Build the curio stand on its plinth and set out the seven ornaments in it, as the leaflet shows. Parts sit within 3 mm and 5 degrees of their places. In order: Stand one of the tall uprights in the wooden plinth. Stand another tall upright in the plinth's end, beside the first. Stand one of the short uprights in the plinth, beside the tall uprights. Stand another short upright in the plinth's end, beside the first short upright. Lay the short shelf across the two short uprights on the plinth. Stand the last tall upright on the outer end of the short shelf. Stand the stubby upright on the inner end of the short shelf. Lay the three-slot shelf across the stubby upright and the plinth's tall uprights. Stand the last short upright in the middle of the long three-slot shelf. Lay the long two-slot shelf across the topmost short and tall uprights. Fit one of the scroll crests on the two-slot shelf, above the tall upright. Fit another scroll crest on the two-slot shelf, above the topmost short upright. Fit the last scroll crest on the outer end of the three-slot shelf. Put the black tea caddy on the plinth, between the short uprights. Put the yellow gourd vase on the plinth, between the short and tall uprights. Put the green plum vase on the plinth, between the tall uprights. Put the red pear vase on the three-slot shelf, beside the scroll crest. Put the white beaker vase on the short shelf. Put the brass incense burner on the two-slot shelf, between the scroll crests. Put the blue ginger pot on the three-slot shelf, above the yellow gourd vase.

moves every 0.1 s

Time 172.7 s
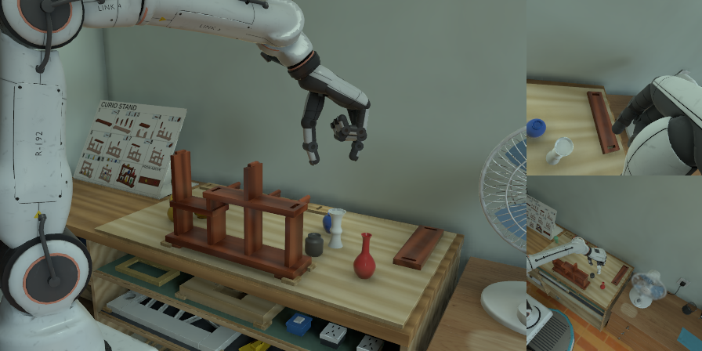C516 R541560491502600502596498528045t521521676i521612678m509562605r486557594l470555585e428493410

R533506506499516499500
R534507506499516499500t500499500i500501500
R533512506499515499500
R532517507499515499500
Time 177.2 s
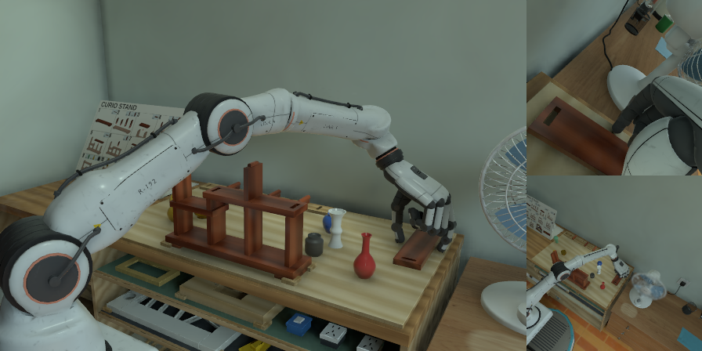C516 R594614502501600500585499447047t521519676i521614678m509562605r486557594l470555585e482537452

Rt500506500i500495500
hold
Rt500505500i500495500
Rt500504500i500495500
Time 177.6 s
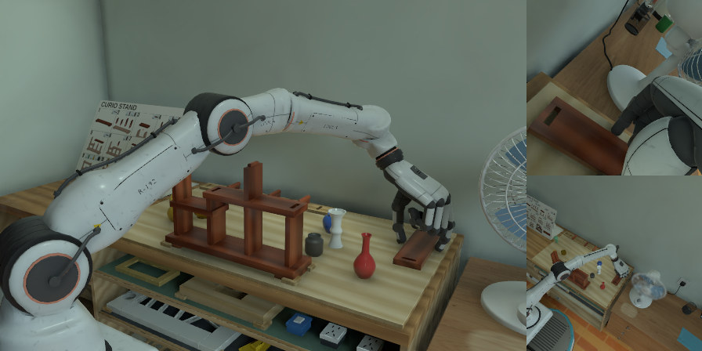C516 R593614502501600500585499447040t521524677i521608678m509562605r486557594l470555585e482537452

Rt500504500i500494500
Rt500505500i500494500
Rt500505500i500499500
R499496500t500505500
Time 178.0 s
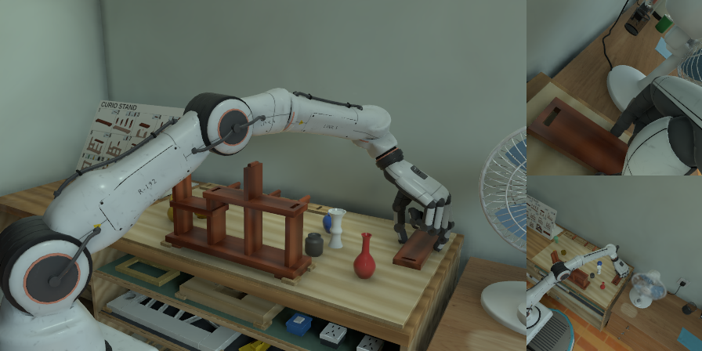C516 R594614502501600499585499447036t521527677i521606678m509562605r486557594l470555585e482537452

R499491500t501507499i501491499r500500499l500500499
R499482500t501519496i502477495m500500496r500501496l501501497
R498475500t502530493i504466491r500500496l501501496
R496470500t502528493i503472492m500500495r500500496l501501496
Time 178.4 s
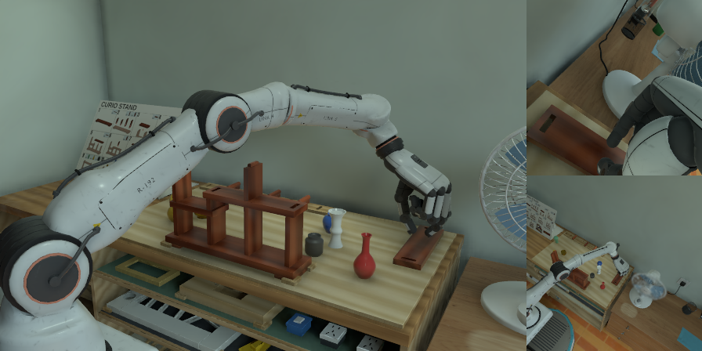C516 R593606502501600499585499447000t523551672i524578672m509562601r486557590l470556581e481536452

R494465500t502520495i502482495m500500495r500500496l501501496
R491461500t498483506i496519507m500500505r500500504l500499504
R489461501t498487506i497515507
R488463501t499492504i498511505
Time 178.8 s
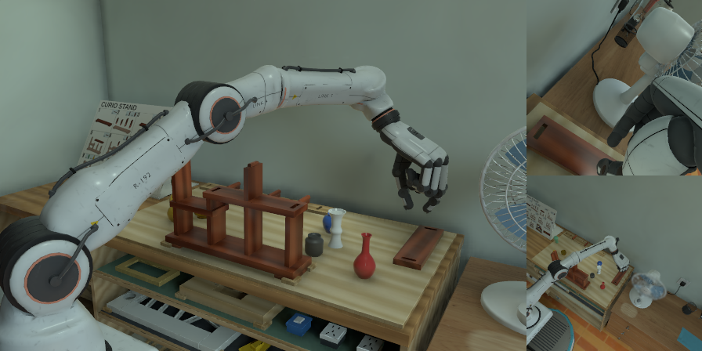C516 R590590503501600500585499447010t521544676i522588678m509562605r486557593l470555584e478532451

R487465501500499500500t500504501
R484468501500496500500t500507500i500496500
R479473502500492501500t500506500i500496500
R475478502500489500500t500505500i500496500
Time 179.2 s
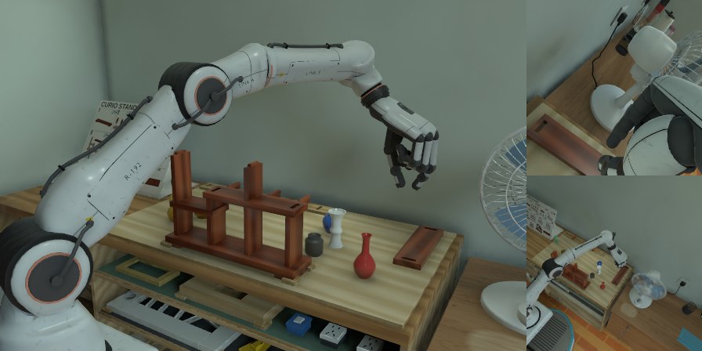C516 R582577504501600500589499455001t521551676i522584678m509562606r486557594l470555585e473524448

R472482503500487500500t500504500i501496500
R470483503500487500500t500503500i501496500
R470484503500487500500t500504500i501496500
R470485503500487500500t500504500i500496500
